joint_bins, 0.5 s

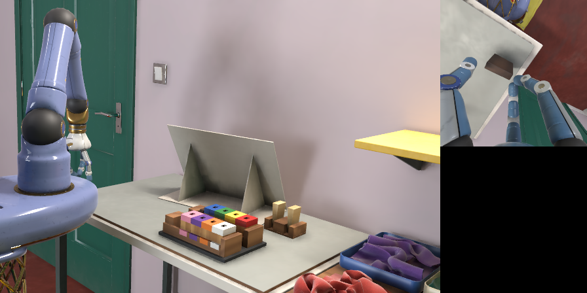R joints -46 28 -1 122 1 31 -45, 336 271 87, 0 0 -100, 2 100 0, 45, tips 0 -75 146, 7 4 147, -7 4 146. Torso joints 574. Base. Camera -636 -1270 574, 73 65 -20, 67 -74 6

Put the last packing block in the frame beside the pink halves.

130 138 129 129 128 117 127 79 128 128 128 128 128 128 128 128 128 128 128 128 128
